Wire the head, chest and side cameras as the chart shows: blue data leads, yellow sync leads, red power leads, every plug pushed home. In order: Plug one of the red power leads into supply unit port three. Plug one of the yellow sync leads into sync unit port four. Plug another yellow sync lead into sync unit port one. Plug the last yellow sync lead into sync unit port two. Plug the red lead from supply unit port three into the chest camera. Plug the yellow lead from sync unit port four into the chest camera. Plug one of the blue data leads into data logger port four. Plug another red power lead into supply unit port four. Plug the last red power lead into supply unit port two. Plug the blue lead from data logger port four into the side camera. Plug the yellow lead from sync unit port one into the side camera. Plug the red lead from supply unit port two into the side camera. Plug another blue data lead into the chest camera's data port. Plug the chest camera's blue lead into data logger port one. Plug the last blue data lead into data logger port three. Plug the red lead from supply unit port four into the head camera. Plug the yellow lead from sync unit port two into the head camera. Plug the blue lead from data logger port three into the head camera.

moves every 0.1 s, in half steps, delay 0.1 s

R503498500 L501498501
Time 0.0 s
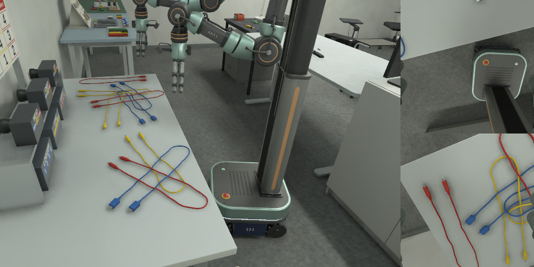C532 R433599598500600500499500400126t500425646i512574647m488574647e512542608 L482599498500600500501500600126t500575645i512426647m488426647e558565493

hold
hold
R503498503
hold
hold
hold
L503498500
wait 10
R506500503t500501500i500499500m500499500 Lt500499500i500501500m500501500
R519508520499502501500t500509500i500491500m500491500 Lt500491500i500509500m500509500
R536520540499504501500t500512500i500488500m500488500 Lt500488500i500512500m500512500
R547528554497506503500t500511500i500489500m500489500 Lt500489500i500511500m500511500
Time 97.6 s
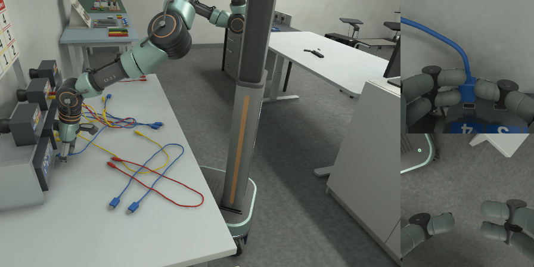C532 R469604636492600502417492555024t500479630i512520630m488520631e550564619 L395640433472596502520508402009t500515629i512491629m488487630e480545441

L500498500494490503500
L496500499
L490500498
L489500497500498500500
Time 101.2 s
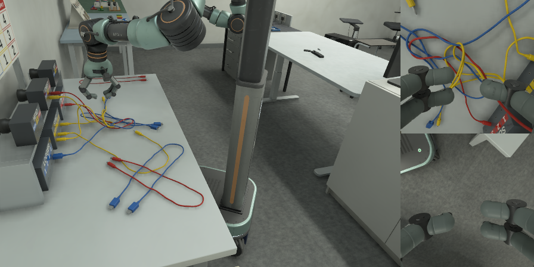C532 R469604636492600502417492555024t500479630i512520630m488520631e550564619 L417607482491599509411497454024t500521629i512480631m488480630e489541435

L535480588492538500500
L537486578492534500500
L534490570493530501500
L529490564493526501500
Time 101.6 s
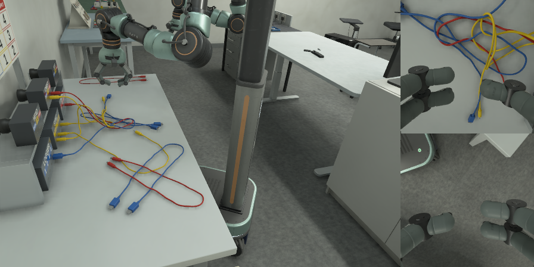C532 R469604637492600502417492555024t500479630i512520630m488520631e550564619 L425603500492600505402493480024t500521629i512480631m488480630e497558457

L522492551493522501500
L516496537496516501500
L511500520
L506500506
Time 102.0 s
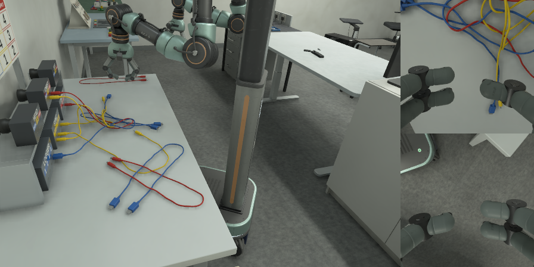C532 R469604637492600502417492555024t500479630i512520630m488520631e550564619 L427603507492600503401492490024t500521629i512480631m488480630e502564473

hold
L501500499500502500500
hold
L503498500
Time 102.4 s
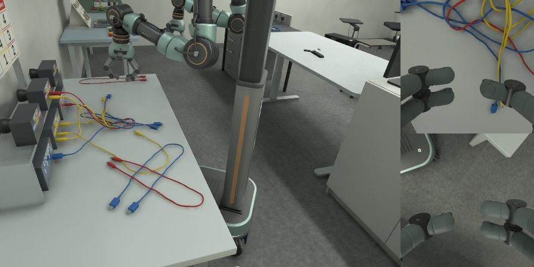C532 R469604636492600502417492555024t500479630i512520630m488520631e550564619 L427603507492600503401493491024t500521629i512480631m488480630e502564473

hold
B499502503
B498507510
B495513519
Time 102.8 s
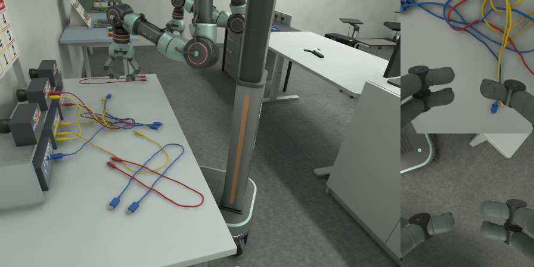C532 R468604635492600502416492554024t500479630i512520630m488520631e549564618 L428603505492600503401492489024t500521629i512480631m488480630e503564472

B493519528
B490525537
B488531545
B486536553
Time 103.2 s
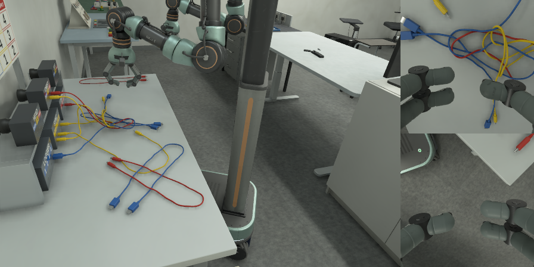C532 R459604614492600501410492544024t500479630i512520630m488520631e543564609 L435603481492600502403493478024t500521629i512480631m488480630e511564459

B484541561
B481545568
B480549573
B478552578
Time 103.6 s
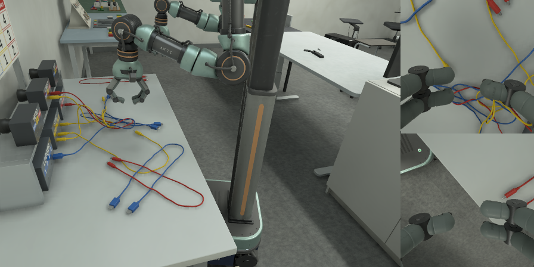C532 R450604583492600499404492527024t500479630i512520630m488520631e532564590 L449603447492600500408493461024t500521629i512480631m488480630e530564437

B477553580
B476555582
B476556585
B476556585
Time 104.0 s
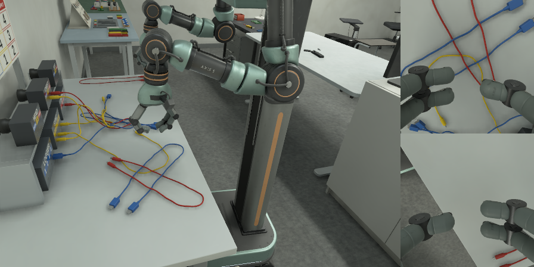C532 R447604531492600498400492501024t500479630i512520630m488520631e525564564 L483603400492600499422493438024t500521629i512480631m488480630e560564414

B476555583
B477555582
B477554581
B478551577
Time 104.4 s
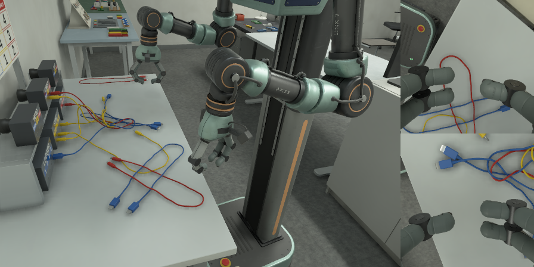C532 R455604492493600496402492480024t500479630i512520630m488520631e524564537 L517603371492600497437493423024t500521629i512480631m488480630e593564400

B479548573
B482544566
B484539559
B486536553
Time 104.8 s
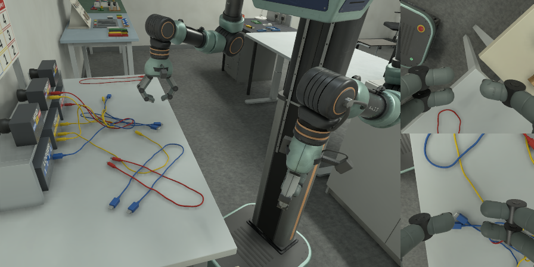C532 R469604458493600495408492461024t500479630i512520630m488520631e528564516 L554603351493600496453493412024t500521629i512480631m488480630e623564395

B488531547
B491525538
B493519529
B495513518
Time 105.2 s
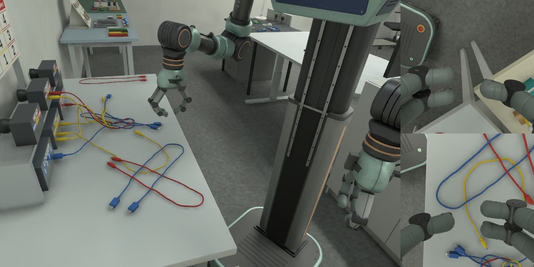C532 R481604439494600494413492451024t500479630i512520630m488520631e532564503 L577603343493600495463493407024t500521629i512480631m488480630e641564394

B497507510
hold
hold
hold
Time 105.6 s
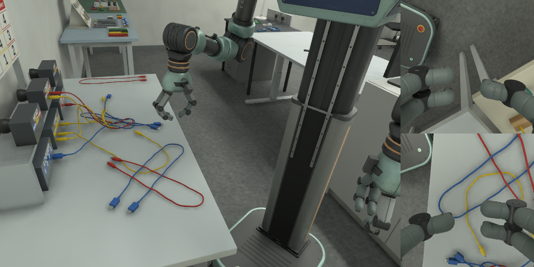C532 R482604437494600494414492449024t500479630i512520630m488520631e533564502 L580603343494600494465493407024t500521629i512480631m488480630e643564395

hold
hold
hold
hold
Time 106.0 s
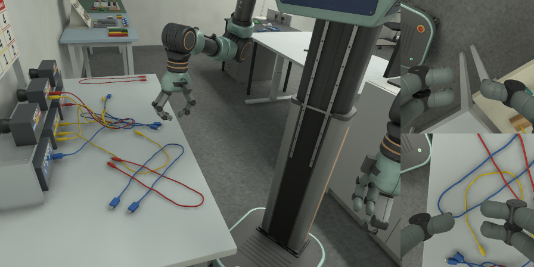C532 R482604437494600494414492449024t500479630i512520630m488520631e533564502 L580603342494600494465493407024t500521629i512480631m488480630e643564394

hold
R494500500
R468512492506492503500
R437524483513486504500
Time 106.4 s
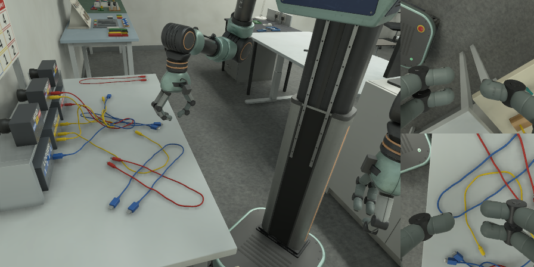C532 R478606436493600496416492446024t500479630i512520630m488520631e531565500 L580603343494600494465492407024t500521629i512480631m488480630e643564394

R410538479515480504500
R396546479517478506500
R394552480517478509500
R403552480515478510500
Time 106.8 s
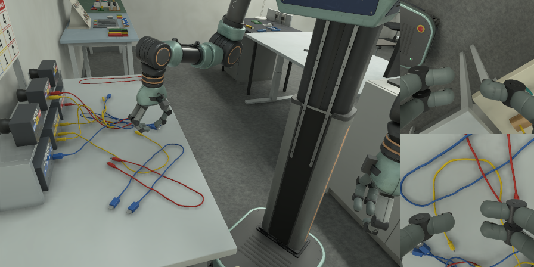C532 R459614432490599506424497435024t500479630i512520630m488520631e518565487 L580603342494600494465493407024t500521629i512480631m488480630e643564394

R413556482514480509500
R421556482513482510500
R430550482510484510500
R438542482508486509500
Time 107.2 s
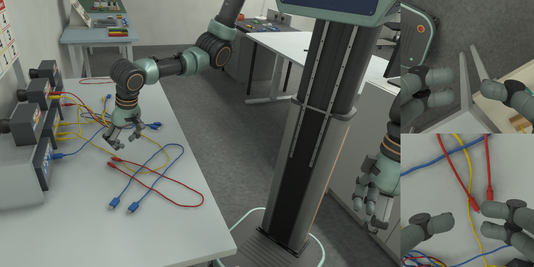C532 R440627427483597514435500424024t500479630i512520630m488520631e509562474 L580603342494600494465493407024t500521629i512480631m488480630e643564395

R454534487507488507500
R469524491504492504500
R487512498501496504500
R497502500500498503500
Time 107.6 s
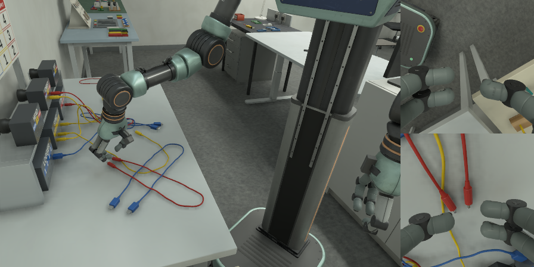C532 R434632426480597517438501421024t500479630i512520630m488520631e504559468 L580603342494600494465493407024t500521629i512480631m488480630e643564395

hold
hold
hold
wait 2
R501496501
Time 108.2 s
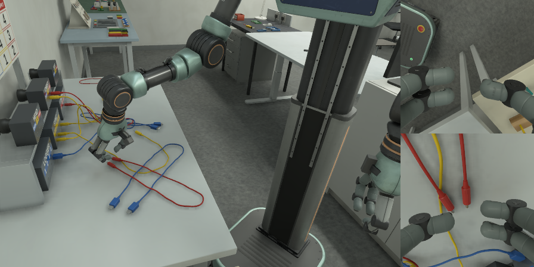C532 R434632425479596516439500421024t500479630i512520630m488520631e505559468 L580603342494600494465493407024t500521629i512480631m488480630e643564395

hold
hold
hold
R500522500t500501500i500499500m500499500
R500546500t500507497i500495498m500494498
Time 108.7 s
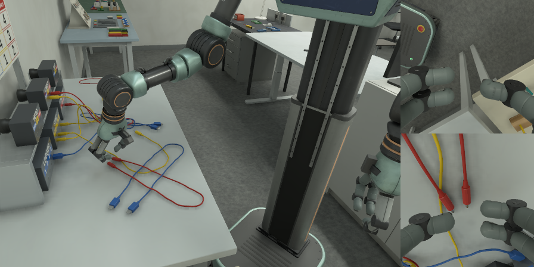C532 R434632425479596516439500421024t500479630i512520630m488520631e505559467 L580603342494600494465493407024t500521629i512480631m488480630e643564395

R500552503t500501499i500499499m500498499
R500544503t500507496i500494497m500494497
R501534504t500500501i500499501m500499501
R503524503t500502500i500498500m500498500
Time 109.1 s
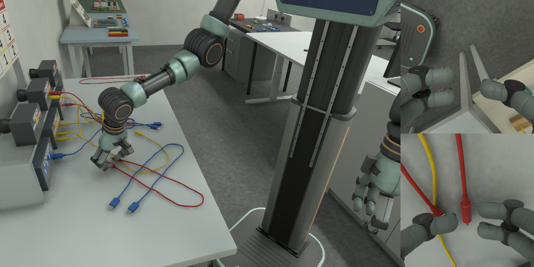C532 R433643426480596517439501421015t500484627i512516629m488516629e503557464 L580603342494600494465493407024t500521629i512480631m488480630e643564395

R504512504t500498502i500501502m500501502
Rt500498502
hold
Rt500498502
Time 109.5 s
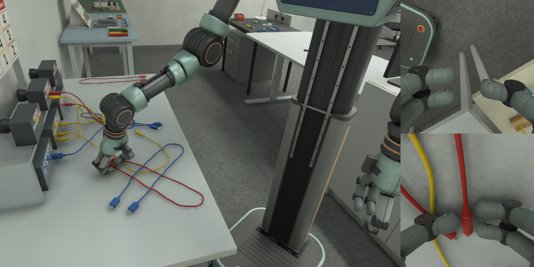C532 R434645426479596516439500421015t500484629i512517630m488516630e502557463 L580603342494600494465493407024t500521629i512480631m488480630e643564395

Rt500498502
hold
hold
Rt500505500i500495500m500495500
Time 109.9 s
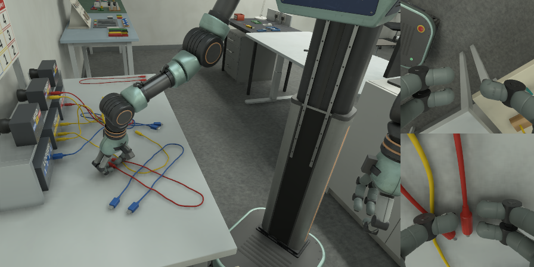C532 R434645426479596517439500421016t500483630i512517630m488516631e502557463 L580603342494600494465493407024t500521629i512480631m488480630e643564395

hold
Rt500505500i500495500m500495500
Rt500503500i500495500m500495500
Rt500503500i500495500m500495500
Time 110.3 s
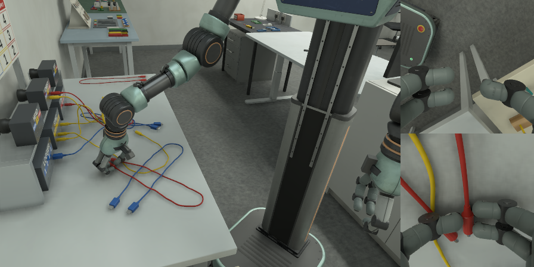C532 R434645426479596517439500421007t500488629i512512630m488512631e502557463 L580603342494600494465493407024t500521629i512480631m488480630e643564395

R501502501t500498500i500495500m500500499
Rt500501499i500498499m500497498
Rt500510494i500493496m500491495
Rt500516489i500488492m500486492
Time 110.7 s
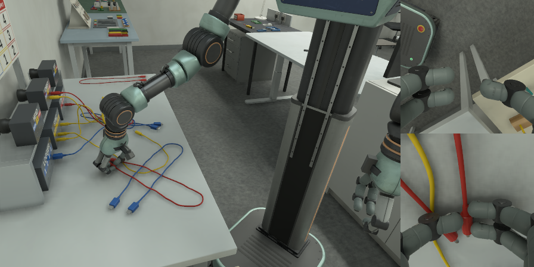C532 R434645426479596516439500421005t500487629i512509630m488510630e502557463 L580603342494600494465493407024t500521629i512480631m488480630e643564395

Rt500518487i500486491m500484490
Rt500518487
hold
hold
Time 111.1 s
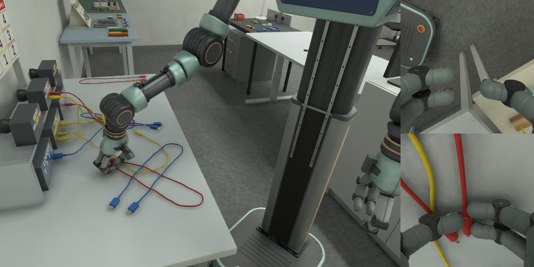C532 R434645426479596516439500421004t500488629i512508630m488511630e502557463 L580603342494600494465493407024t500521629i512480631m488480630e643564395

R501486501t500519487
R503468500
R504450501
R510444507497498500500
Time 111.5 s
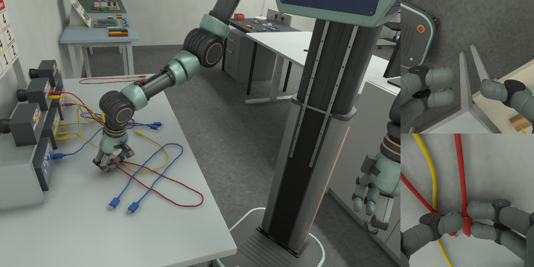C532 R434641426479596516439500421004t500488630i512508630m488511631e504558466 L580603342494600494465493407024t500521629i512480631m488480630e643564395

R514440512497496500500
R520442517499494501500
R524448522499490501500
R529452527499488501500
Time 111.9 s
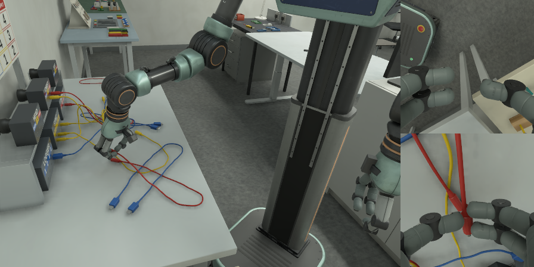C532 R438628429478597513443498418004t500488630i512508630m488511631e509562475 L580603342494600494465493407024t500521629i512480631m488480630e643564395

R536454535496486501500
R542454540496484501500
R546456542496482501500t500519486i500486491m500482490
R547454540494482503500
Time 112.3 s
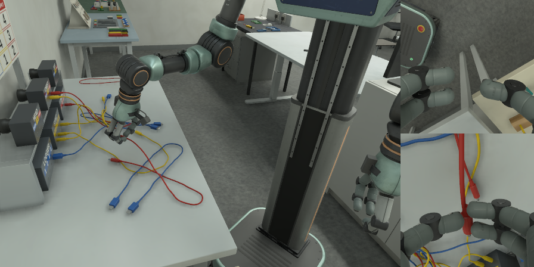C532 R444619435475597508451495413004t500488630i512508630m488511631e515564489 L580603342494600494465493407024t500521629i512480631m488480630e643564395

R539460532496486501500
R529468522497490500500
R517482512497494500500
hold
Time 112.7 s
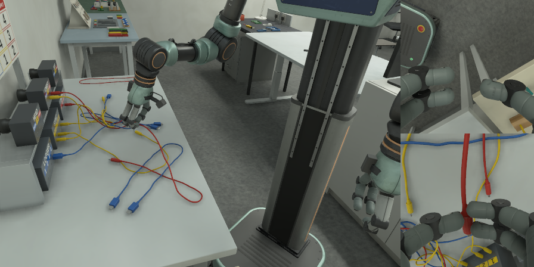C532 R452612441474596503460492409004t500488631i512508631m488510631e518563500 L580603343494600494465493407024t500521629i512480631m488480630e643564394

hold
hold
R494516511500502500500
R487534518500506500500
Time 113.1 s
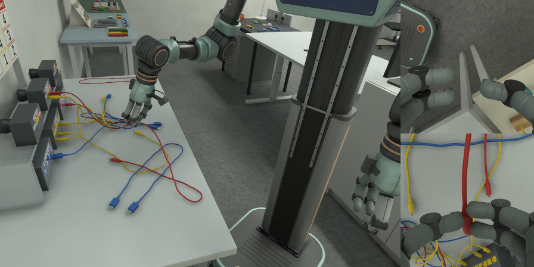C532 R452612441474596502460491409004t500488631i512508631m488510631e518562501 L580603342494600494465493407024t500521629i512480631m488480630e643564395

R485548525500508500500
R484548527499508501500
R485550528499508501500
R488548525499506501500
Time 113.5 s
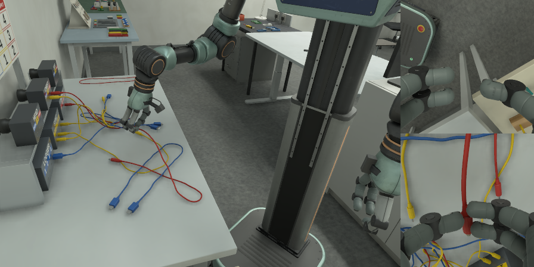C532 R448623447474596504454491412004t500488631i512508631m488510631e517561503 L580603343494600494465493407024t500521629i512480631m488480630e643564395

R490546524499506501500
R488546525499508501500
R487546527497508503500
R485544525497508503500
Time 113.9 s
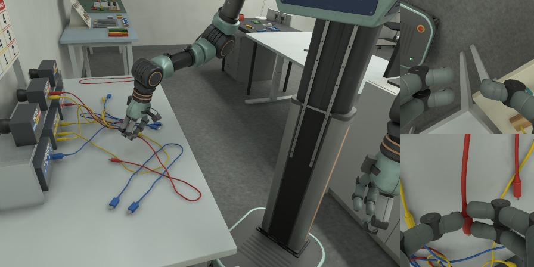C532 R445634452473596504450490414004t500488631i512508630m488510631e517561504 L580603342494600494465493407024t500521629i512480631m488480630e643564395

R490544521499506501500
R493540513
R498536507500502500500
R501528504
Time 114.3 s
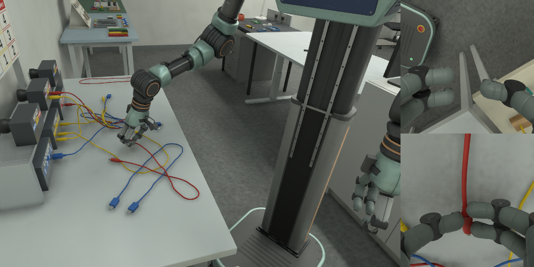C532 R443643455473596505447489416004t500488631i512508630m488510631e516561502 L580603343494600494465493407024t500521629i512480631m488480630e643564395

R501514501
hold
hold
hold
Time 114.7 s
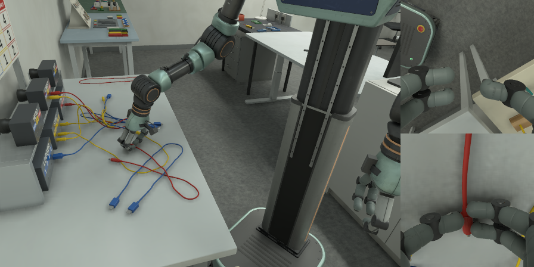C532 R443644455473596505447489416004t500488631i512508631m488510631e516562501 L580603342494600494465493407024t500521629i512480631m488480630e643564395

R501504501500500500500
R503506503t500514489i500491493m500487492
R501506504t500503496i500501497m500498497
Rt500495500i500508500m500505500
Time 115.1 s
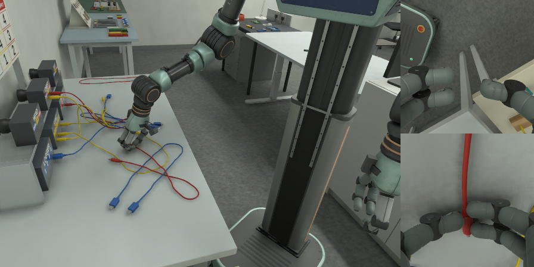C532 R443645455472596504447488416004t500488630i512508630m488510631e516562501 L580603342494600494465493407024t500521629i512480631m488480630e643564395

Rt500494500i500509501m500506500
Rt500493501i500509502m500506501
Rt500494501
Rt500505501i500497501m500495500
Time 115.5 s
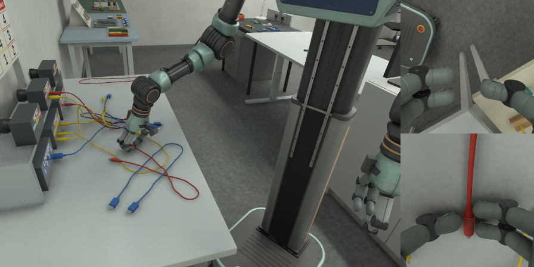C532 R443645455473596504447489416016t500483629i512516630m488517631e516562501 L580603342494600494465493407024t500521629i512480631m488480630e643564395

Rt500506501i500496501m500495500
Rm500495500
Rt500504500i500495500m500495499
R503502503t500498500m500495500
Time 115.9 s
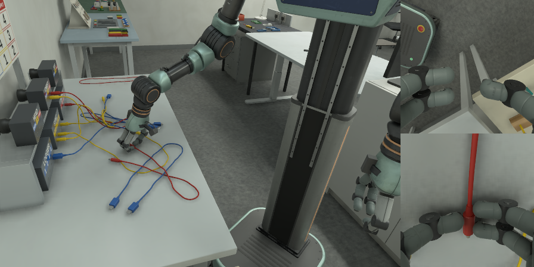C532 R443645455472596504447489416007t500489630i512513630m488512631e516562501 L580603342494600494465493407024t500521629i512480631m488480630e643564395

Rt500500499i500499500m500498499
Rt500507495i500495497m500493496
Rt500515490i500490494m500489492
Rt500517488i500488493m500486491
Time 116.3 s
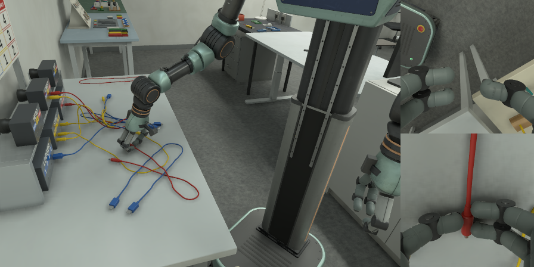C532 R443645455473596504447489416005t500489629i512510629m488511631e516562501 L580603342494600494465493407024t500521629i512480631m488480630e643564395

R503492503t500517488i500487493m500484490
R503470503
R501442501t500515490i500489495m500485492
R504418499500496500500t500513492i500491496m500487494
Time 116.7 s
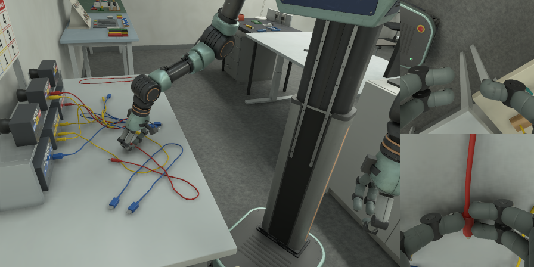C532 R443640455472596505447489416004t500489629i512509629m488511631e516561504 L580603342494600494465493407024t500521629i512480631m488480630e643564394

R511406497501490501500t500514491i500491495m500487493
R519396490503484500500t500516489i500489494m500485491
R523402489503482500500t500518487i500487492m500483490
R520416489501484499500t500518486i500486492m500483489
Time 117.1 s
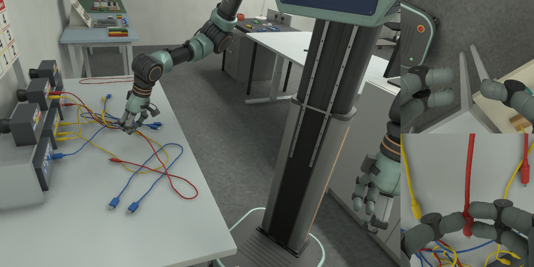C532 R446620453471596503455489411004t500489630i512509630m488511631e514557512 L580603343494600494465493407024t500521629i512480631m488480630e643564395

R517440495501488499500
R509470497m500482489
Rt500518487i500487492m500483490
R501498501t500515490i500490494m500486492
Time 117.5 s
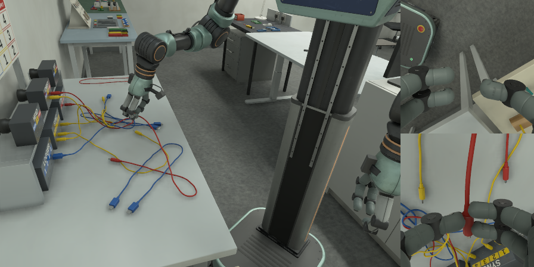C532 R448612452472596502460490409004t500489630i512509630m488511631e512555515 L580603342494600494465493407024t500521629i512480631m488480630e643564394

Rt500514491i500490495
B500498500
B500492498
B500483494
